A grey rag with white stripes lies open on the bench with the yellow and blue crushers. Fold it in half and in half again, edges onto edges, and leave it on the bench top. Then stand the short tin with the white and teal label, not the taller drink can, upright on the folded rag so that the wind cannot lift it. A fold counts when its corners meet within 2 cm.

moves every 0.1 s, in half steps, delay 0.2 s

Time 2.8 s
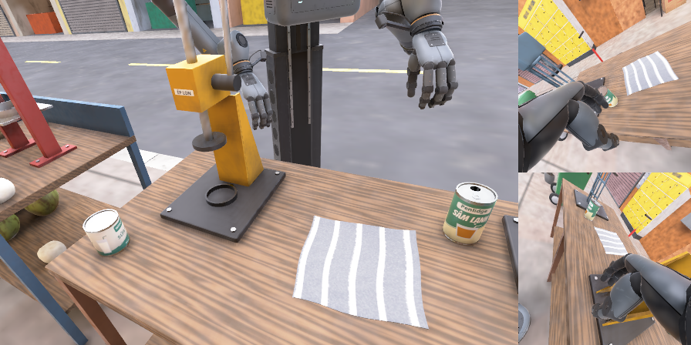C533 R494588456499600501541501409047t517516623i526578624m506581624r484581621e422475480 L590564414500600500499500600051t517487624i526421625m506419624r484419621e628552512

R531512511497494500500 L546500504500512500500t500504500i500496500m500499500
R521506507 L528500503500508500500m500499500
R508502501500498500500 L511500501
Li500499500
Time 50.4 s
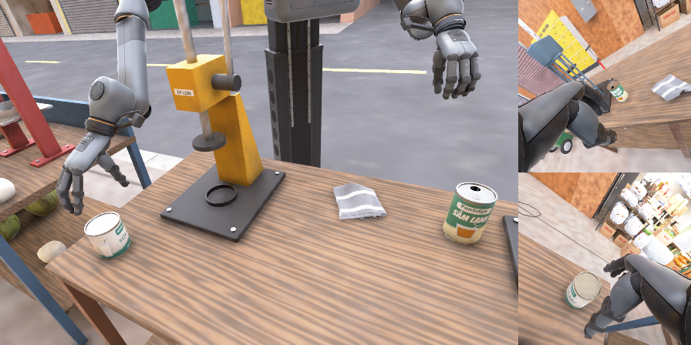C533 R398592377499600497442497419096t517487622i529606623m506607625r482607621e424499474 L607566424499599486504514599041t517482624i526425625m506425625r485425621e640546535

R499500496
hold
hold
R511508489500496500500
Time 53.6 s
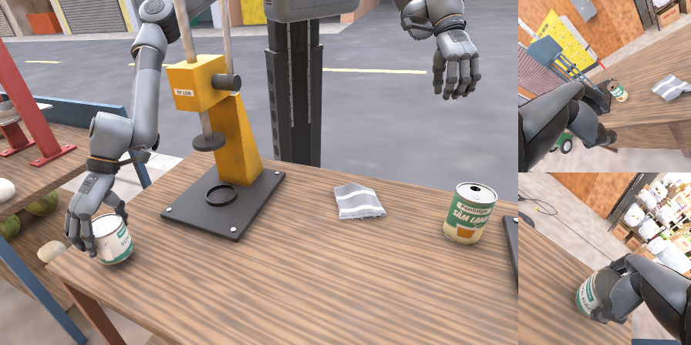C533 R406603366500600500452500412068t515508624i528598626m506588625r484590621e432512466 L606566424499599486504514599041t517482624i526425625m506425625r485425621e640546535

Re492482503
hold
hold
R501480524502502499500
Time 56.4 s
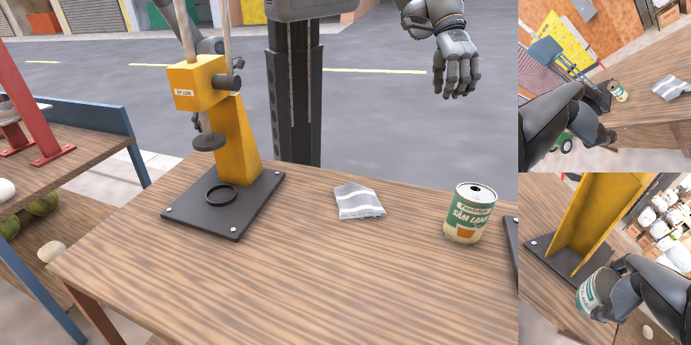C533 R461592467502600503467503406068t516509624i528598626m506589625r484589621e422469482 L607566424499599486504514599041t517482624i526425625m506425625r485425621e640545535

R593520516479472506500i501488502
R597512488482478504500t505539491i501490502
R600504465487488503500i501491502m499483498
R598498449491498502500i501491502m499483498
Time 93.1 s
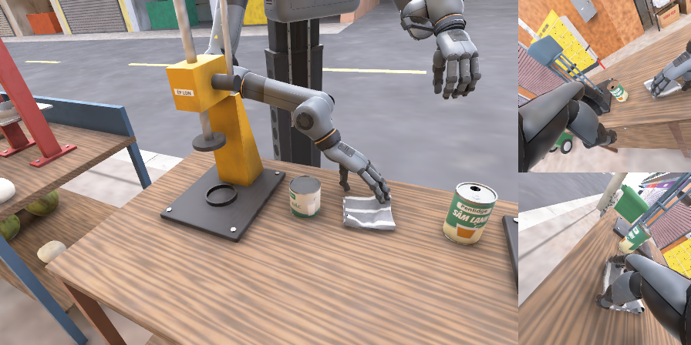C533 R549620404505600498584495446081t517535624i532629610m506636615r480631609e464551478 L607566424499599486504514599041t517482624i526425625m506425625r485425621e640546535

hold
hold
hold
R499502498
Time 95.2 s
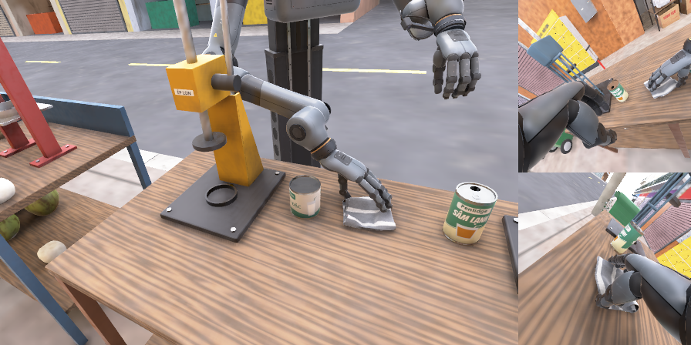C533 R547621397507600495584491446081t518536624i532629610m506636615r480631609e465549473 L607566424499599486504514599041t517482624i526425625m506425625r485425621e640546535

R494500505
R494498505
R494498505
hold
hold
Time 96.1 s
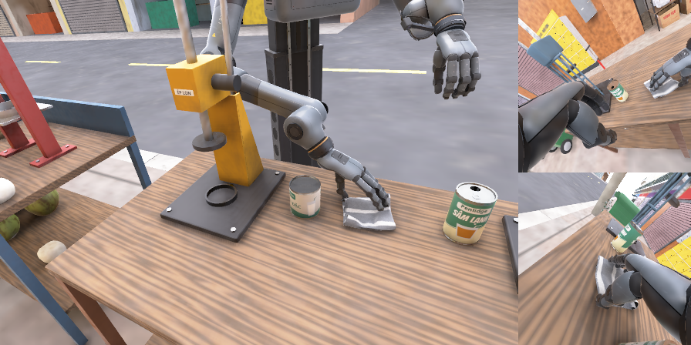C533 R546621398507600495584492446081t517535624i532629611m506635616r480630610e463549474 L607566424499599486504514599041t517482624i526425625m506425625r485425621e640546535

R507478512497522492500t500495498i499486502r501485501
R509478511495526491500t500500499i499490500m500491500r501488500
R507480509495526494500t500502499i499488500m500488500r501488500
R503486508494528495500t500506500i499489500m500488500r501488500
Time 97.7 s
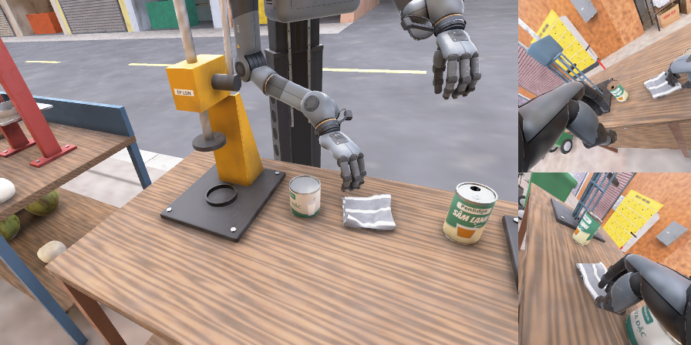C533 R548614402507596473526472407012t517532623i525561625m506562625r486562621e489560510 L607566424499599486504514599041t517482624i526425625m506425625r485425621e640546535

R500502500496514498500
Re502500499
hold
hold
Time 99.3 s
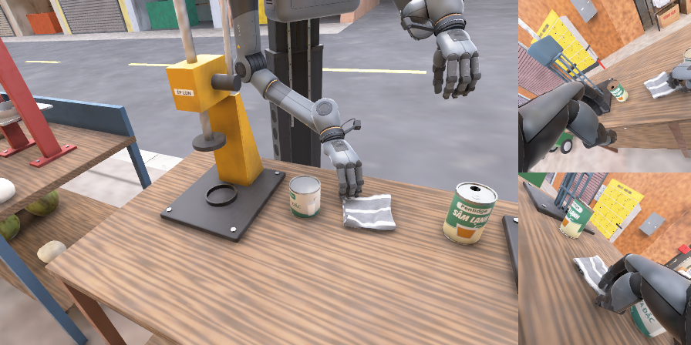C533 R548620402505595469513469406012t517533624i525561625m506562625r486562621e487560505 L607566424499599486504514599041t517482624i526425625m506425625r485425621e640546535

R499502496
R498502491
R497500490
R497500490t500499500
R496500488
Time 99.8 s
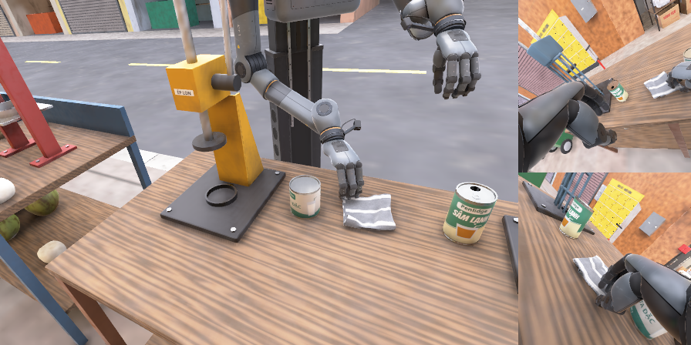C533 R548620400505595469513469406013t517532624i525561625m506562625r486562621e487560504 L607566424499599486504514599041t517482624i526425625m506425625r485425621e640546535

R496500488
R497498487
R499498488
R499500488
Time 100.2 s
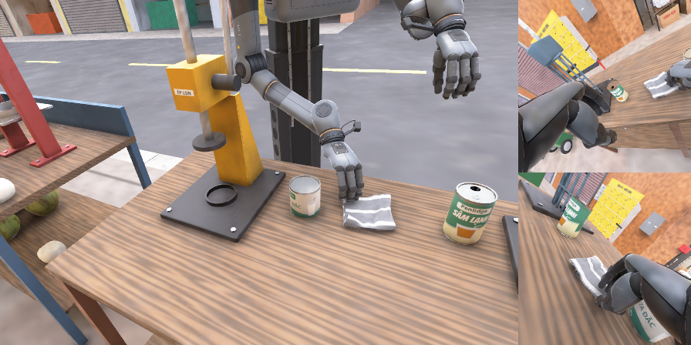C533 R547620398505595469512469406013t517532624i525561625m506562625r486562621e487560502 L607566424499599486504514599041t517482624i526425625m506425625r485425621e640546535

R497500490
R497500490
R498500491
R499500493
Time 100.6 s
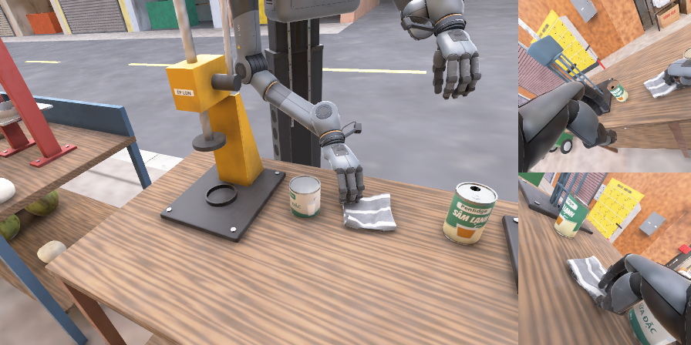C533 R546620396505595469513469406013t517532624i525561625m506562625r486562621e487560500 L607566424499599486504514599041t517482624i526425625m506425625r485425621e640546535

R499500496t500501500
hold
hold
R501498504t500503500i500497500m500497500r500497500
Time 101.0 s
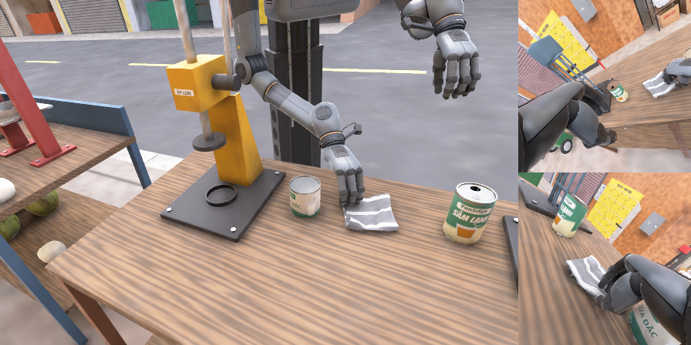C533 R546620394505595469513469406013t517532624i525561625m506562625r486562621e487560499 L607566424499599486504514599041t517482624i526425625m506425625r485425621e640546535

R503496510t500505500i500495500m500495500r500495500e487500500
R505492516m500495500r500495500e482500499
R502490516t500505500i499495500m500494500r500495500e481500502
R503486513t500504500i500495500m500494500r500495500e483498501
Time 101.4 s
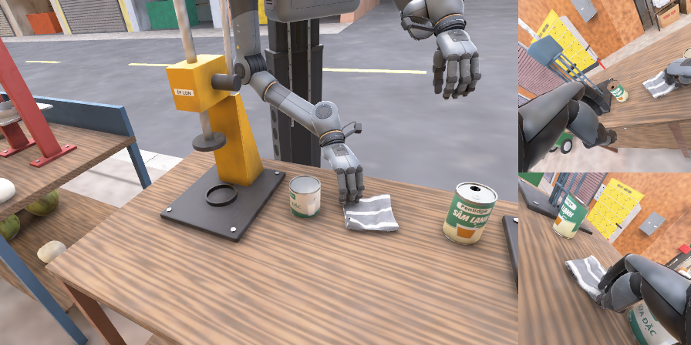C533 R547619396505595469512469406005t517536624i524557625m506557625r486558621e485560500 L607566424499599486504514599041t517482624i526425625m506425625r485425621e640546535

R502484506t500505500i499495500m500494500r500494500e484498495
R501486502t500505500i499494500m500494500r501494500e485498491
R500490497t500506498i500496499m500498499r500498500e489498489
R500494497t501510497i499494498m500498498e493498491
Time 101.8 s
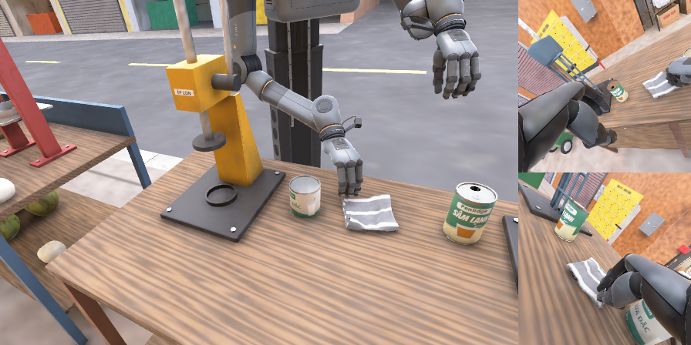C533 R547616398505595469512469406000t517540624i524553625m506551625r487551621e481560499 L607566424499599486504514599041t517482624i526425625m506425625r485425621e640546535

Rt501508497i500496498m500499498
Rt502517494i499490496m500496498
Rt502513496i499492497m500497499
Rt501507498i500495498m500498499
Rt500500499i500499500m500500499
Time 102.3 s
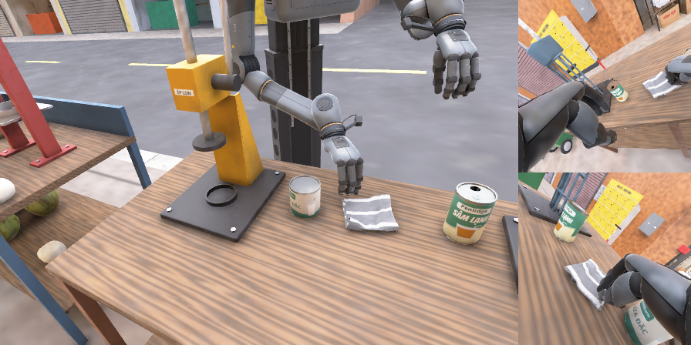C533 R547615398505595469513469406000t516543624i524552625m506551625r487551621e480560498 L607566424499599486504514599041t517482624i526425625m506425625r485425621e640546535

Rm500500499
Ri500498499
Rt501504499i500497499m500499500
Rt499493500i501506501m500496496r500498497
Rt497483500i500503500m500494495r500494496
Rt497482501m500494495r500494496
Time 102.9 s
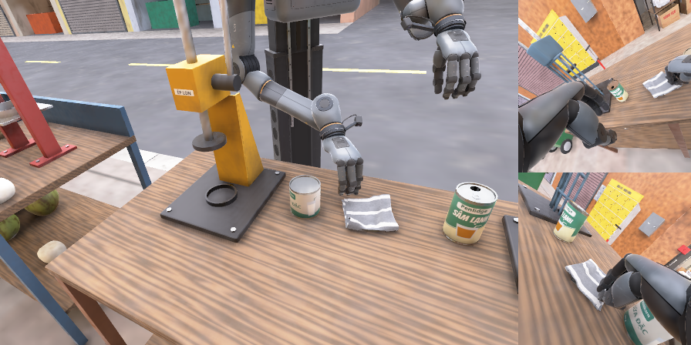C533 R547615398505595469513469406000t516541623i524553625m506551624r487551621e480560498 L607566424499599486504514599041t517482624i526425625m506425625r485425621e640546535

Rt496479500i500497498m500495495r500494495
Rt497485500i500496498m500496496
Ri500495497m500497495r500497496
Ri500495497m500498495r500497496
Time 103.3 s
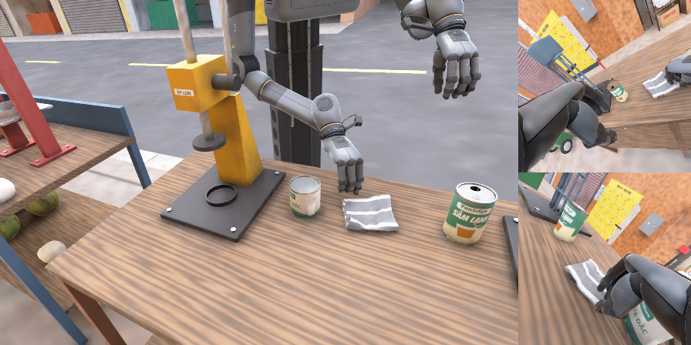C533 R547615398505595469513469406014t512517624i524553624m506543616r488543614e480560498 L607566424499599486504514599041t517482624i526425625m506425625r485425621e640546535

Ri500496497m500498496r500498496
Ri500496497m500498496r500498496
Ri500496497m500498496r500498496
Ri500496497m500499496r500498496
Ri500496497m500499496r500498496
Ri500497497r500498496
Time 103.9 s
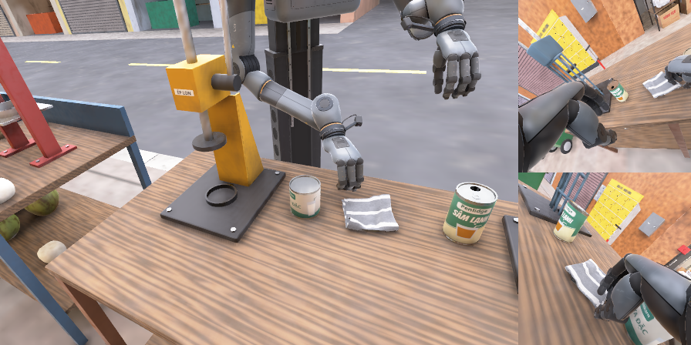C533 R547615398505595469513469406011t511513624i523544617m506539607r488538606e480560498 L607566424499599486504514599041t517482624i526425625m506425625r485425621e640546535

R500500497503502500500i500497497r500499496
R500500487508506501500i500498497e503500475
R503502475517510502500i500498497e505496451
R503506468520512502500i500498497e509492440
R503508468521512501500i500498497e512490440
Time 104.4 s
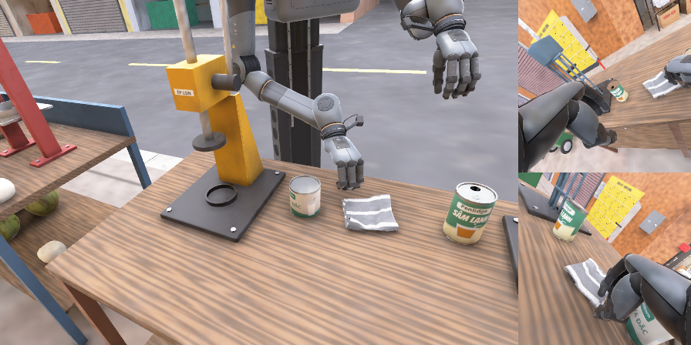C533 R547616396503596473510473404009t511513624i523540613m506539605r488537601e481559493 L607566424499599486504514599041t517482624i526425625m506425625r485425621e640546535

R502510476517508502500i500498497e512492457
R501508484511504501500i500498497
R499508493i500499497
R499508498i500499498
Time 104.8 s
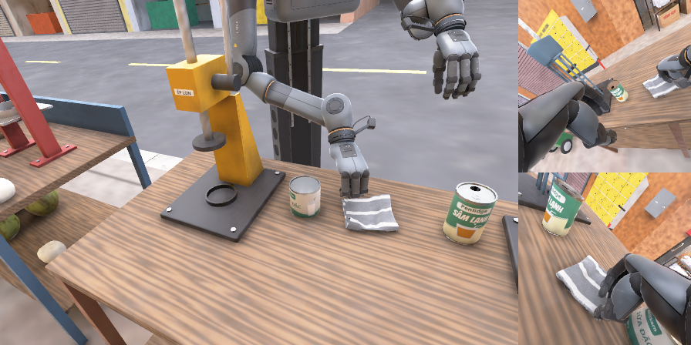C533 R548618391500599486504486401008t511513624i523538610m506539605r488537601e483558484 L607566424499599486504514599041t517482624i526425625m506425625r485425621e640546535

R500506500
hold
hold
hold
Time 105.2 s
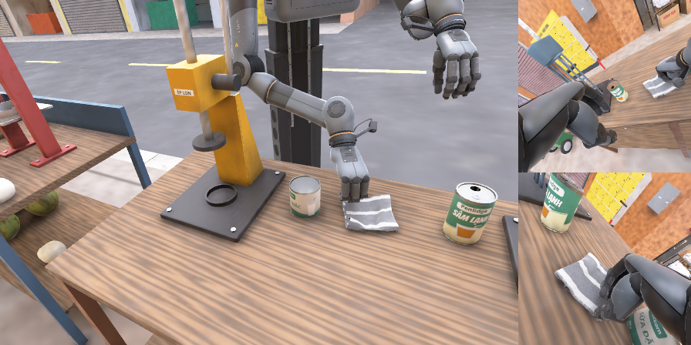C533 R547620390500599488503488401008t511513624i523536607m506539605r488537601e485558483 L607566424499599486504514599041t517482624i526425625m506425625r485425621e640546535

hold
R500502500
R500504497
R500504497
hold
R500504500
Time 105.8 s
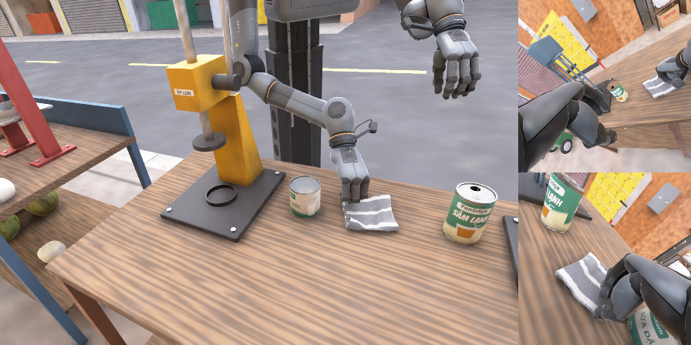C533 R547620390500599488503488401008t511513624i523536607m506539605r488537601e485558483 L607566424499599486504514599041t517482624i526425625m506425625r485425621e640546535

hold
R498504497
R498504494
R497504492
R497504492
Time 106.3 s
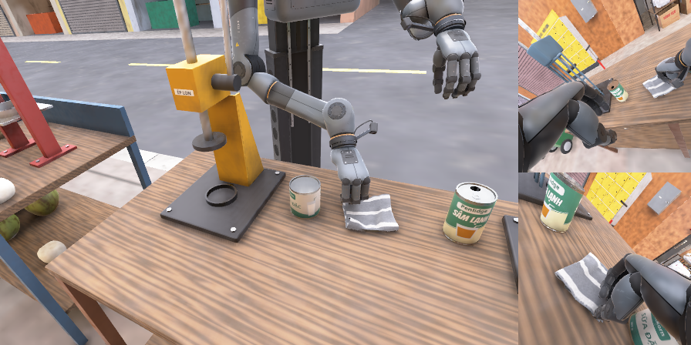C533 R547620389500599488503488401008t511512623i523536607m506539605r488537601e485557482 L607566424499599486504514599041t517482624i526425625m506425625r485425621e640546535

R495502491
R495502491
R497504492
R497504492
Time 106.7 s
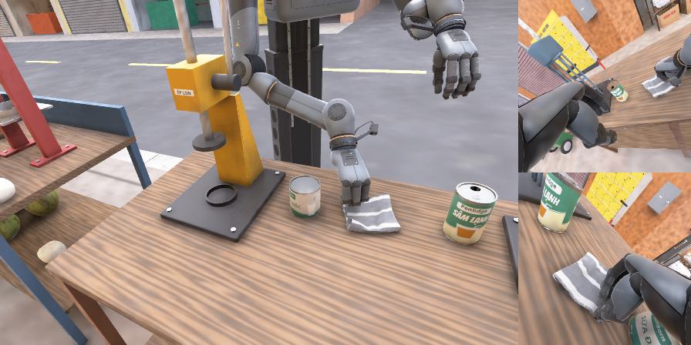C533 R547620387500599488503488401009t511512623i523536607m506539605r488537601e485557481 L607566424499599486504514599041t517482624i526425625m506425625r485425621e640546535

R498502494
hold
R498502497
hold
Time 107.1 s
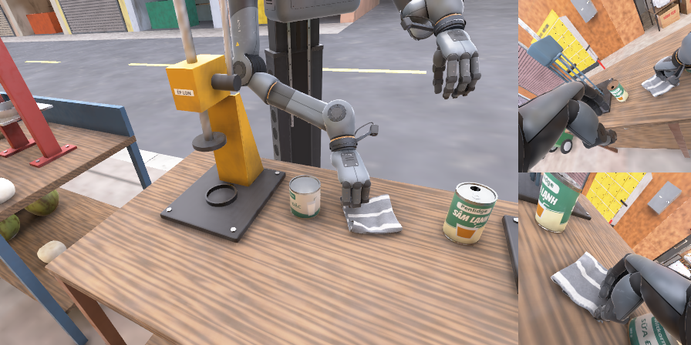C533 R547620386500599488503488401009t511512623i523536607m506539605r488537601e486557480 L607566424499599486504514599041t517482624i526425625m506425625r485425621e640546535

hold
hold
R500494500
R498490501
R500488510497502500500
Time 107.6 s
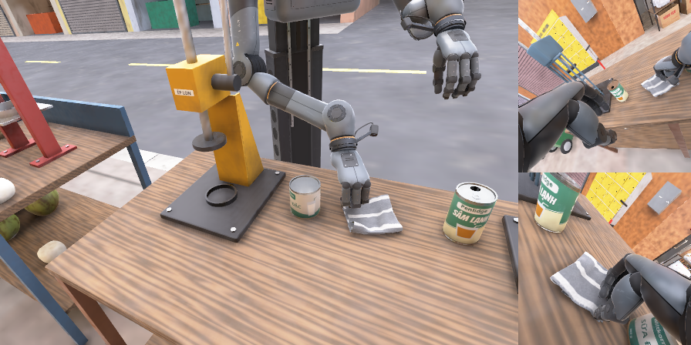C533 R547620386500599488503488401008t511512623i523536607m506539605r488537601e486557480 L607566424499599486504514599041t517482624i526425625m506425625r485425621e640546535

R500492520492504499500
R504498525492504499500
R503506523494502499500
R503508513
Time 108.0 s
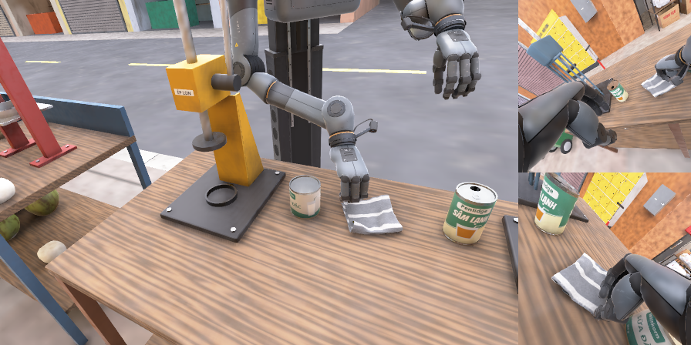C533 R547618389500599484500484401008t511513623i523536607m506539605r488537601e484558484 L607566424499599486504514599041t517482624i526425625m506425625r485425621e640546535

R501512504
hold
hold
Rt500499500
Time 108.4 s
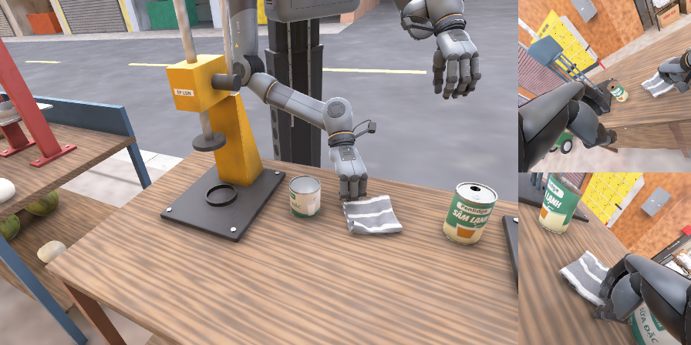C533 R547620391501599483500483401008t511513623i523536607m506539605r488537601e484558485 L607566424499599486504514599041t517482624i526425625m506425625r485425621e640546535

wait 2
R499502498t500497500
Rt499494500
R498504497
R497504492t499496501
R495502491
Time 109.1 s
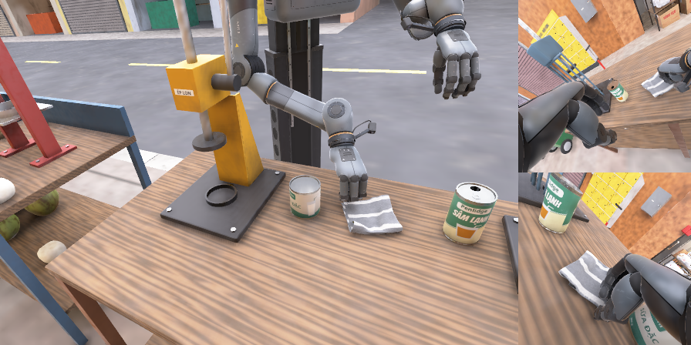C533 R547620391501599483500483401010t511511624i523536607m506539605r488537601e485558485 L607566424499599486504514599041t517482624i526425625m506425625r485425621e640546535

R495502491
R496504488t499499500
R496502488t500501500
R496502488t500503500
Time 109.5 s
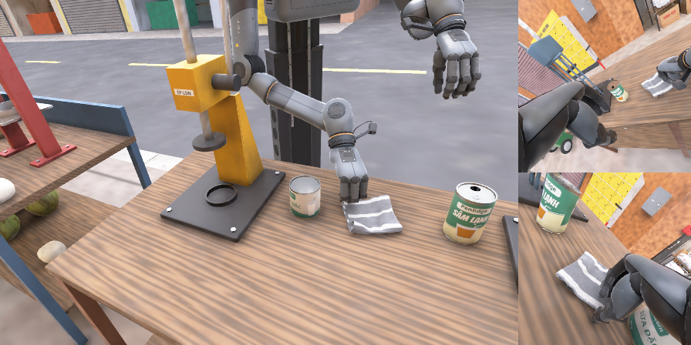C533 R547620389501599483500483401015t510506624i523536607m506539605r488537601e485558484 L607566424499599486504514599041t517482624i526425625m506425625r485425621e640546535

R496502488
R497500490
R497500490
R498500491t500502500
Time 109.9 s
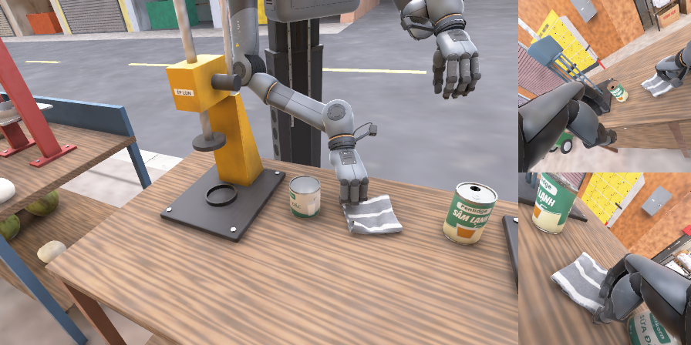C533 R546620386500599483500483401015t510506624i523536607m506539605r488537601e485557482 L607566424499599486504514599041t517482624i526425625m506425625r485425621e640546535

R498500494
hold
Rt500502500
hold
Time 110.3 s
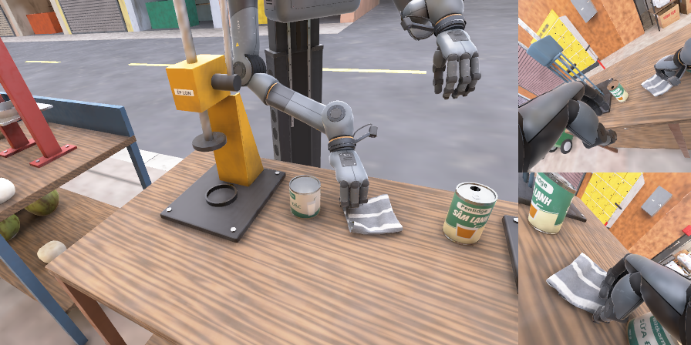C533 R546620385500599483500483401013t510508624i523536607m506539605r488537601e485557481 L607566424499599486504514599041t517482624i526425625m506425625r485425621e640546535

hold
R500500497
R499500496
R499500493
R499500493
R499500496
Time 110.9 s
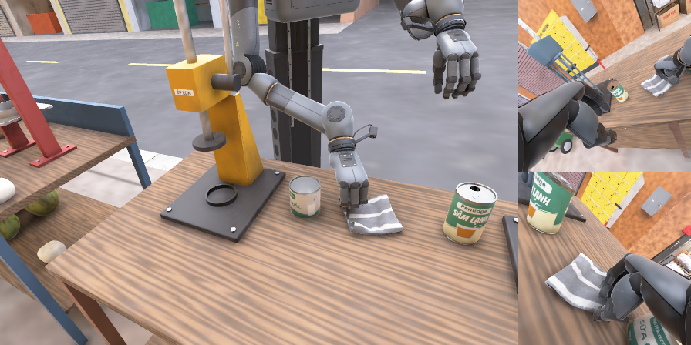C533 R546620384501599483500483401012t510509624i523536607m506539605r488537601e486557481 L607566424499599486504514599041t517482624i526425625m506425625r485425621e640546535

hold
hold
Ri500506506m500510509r499510509
hold
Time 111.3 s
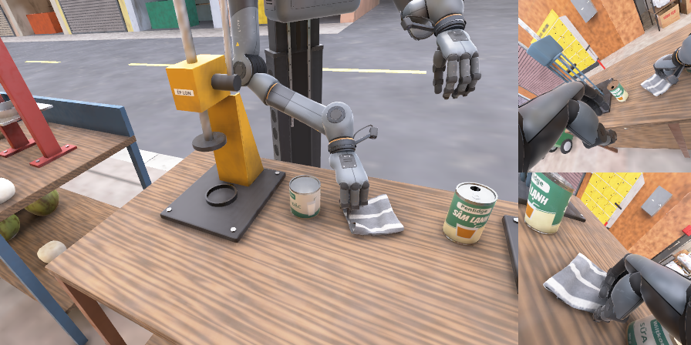C533 R546620383501599483500483401012t510509624i523536607m506539605r488537601e486557480 L607566424499599486504514599041t517482624i526425625m506425625r485425621e640546535

Ri500506506m500509508r499509508
Ri500504504m500505505r500506505
Ri500504504m500503504r500504504
Ri500504504m500503504r500503504
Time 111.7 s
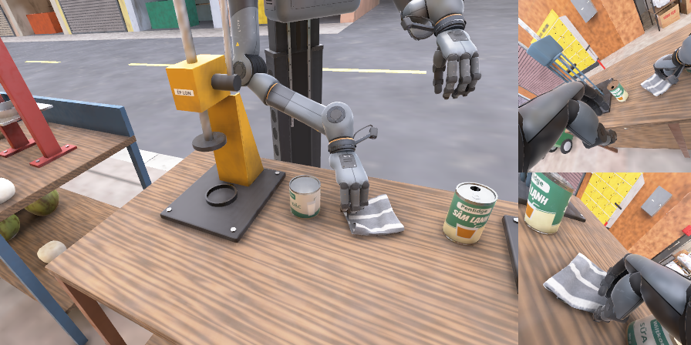C533 R546620383501599483500483401021t510509624i523543614m506549616r487548612e486557480 L607566424499599486504514599041t517482624i526425625m506425625r485425621e640546535

Ri500504503m500503504r500503504
Ri500504503m500503504r500503503
Ri500503503m500503504r500503503
Ri500503503m500503504r500503503
Ri500503502m500502502r500503503
Ri500504503r500502502
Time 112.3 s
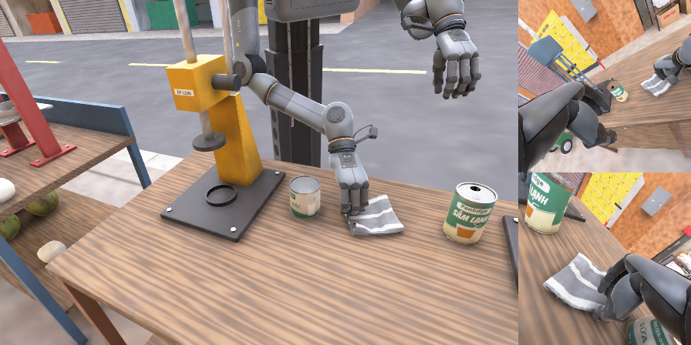C533 R546620383501599483500483401027t510509624i524551621m506556624r487554619e486557480 L607566424499599486504514599041t517482624i526425625m506425625r485425621e640546535

Ri500504503
R501498504t501502500i500504502
R501494512
R504488518i500501500
R503486520
R506484521
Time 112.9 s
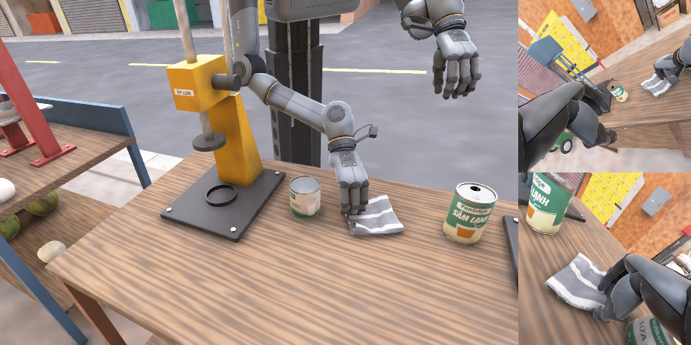C533 R546619385501599483500483401029t511511624i524556625m506556624r487556621e485557482 L607566424499599486504514599041t517482624i526425625m506425625r485425621e640546535

R505482519
R503488510
R500496503
hold
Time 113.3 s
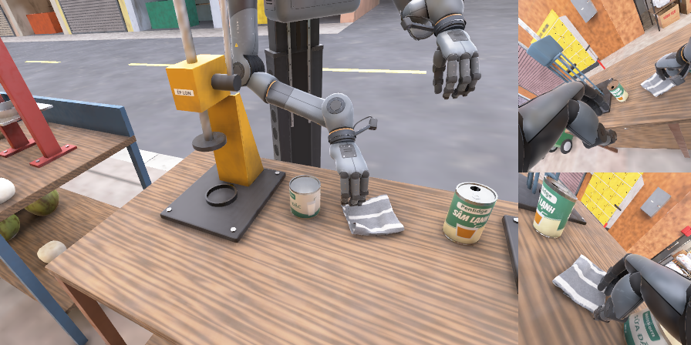C533 R547615389501599483500483401029t511511624i524556625m506556624r487556621e484558485 L607566424499599486504514599041t517482624i526425625m506425625r485425621e640546535

R500500500t501506499i500504500m500497498r500497499
Rt503519499i501507500m500487492r501487493
Ri501508501r501487493
Ri501510501m500490493r501490494
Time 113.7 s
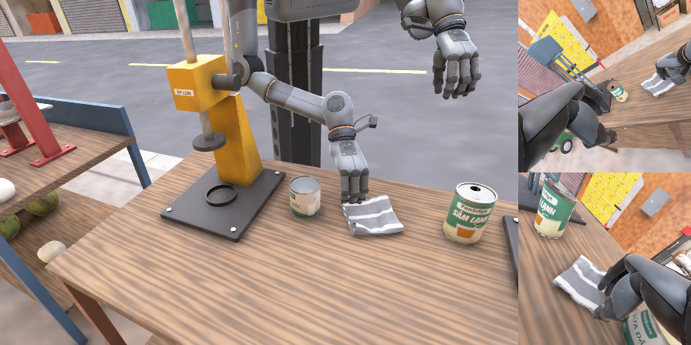C533 R547615389501599483500483401021t512518624i525560624m506552622r487552619e484558485 L607566424499599486504514599041t517482624i526425625m506425625r485425621e640546535

Ri501511501m500495495r500494495
Ri501511501m500497496r500496496
Ri501511500m500498496r500497496
Ri501511500m500498496r500498496
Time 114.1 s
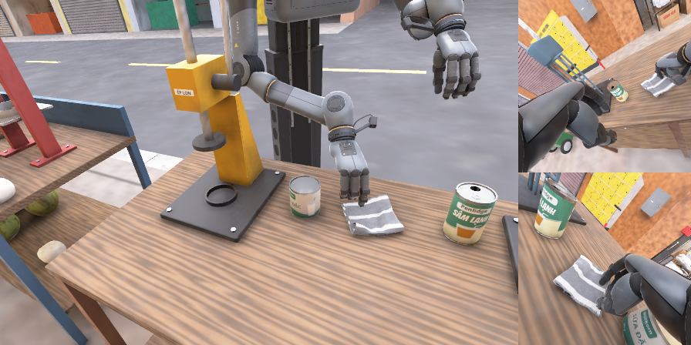C533 R547615389501599483500483401012t514529623i526573626m506542614r488540611e484558485 L607566424499599486504514599041t517482624i526425625m506425625r485425621e640546535

Ri501510499m500498496r500498496
Ri501510499m500498496r500499496
Rm500498495r500499496
Rr500499496
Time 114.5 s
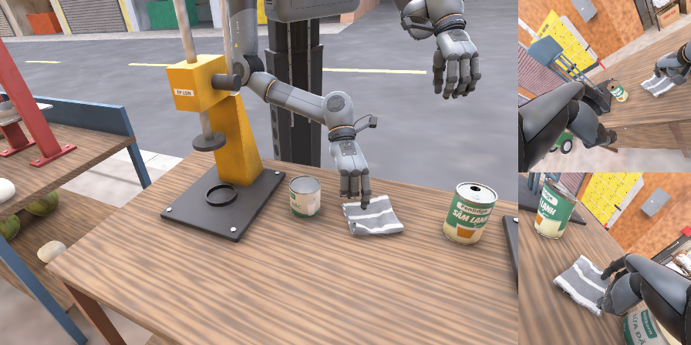C533 R547615389501599483500483401017t514529623i527586625m506540609r488538606e484558485 L607566424499599486504514599041t517482624i526425625m506425625r485425621e640546535

Rm500499497
hold
R500504503504504499500e499498493
R500510503510510500500e500496480
R500514503513514500500e508496478
